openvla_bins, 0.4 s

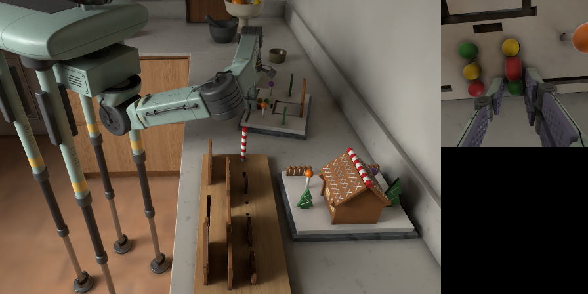R 116 -164 1305, 5 80 60, -34 58 -74, 26. Base. Camera 682, 0 -81 -59

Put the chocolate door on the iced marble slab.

125 118 89 128 142 139 57 128 128 128
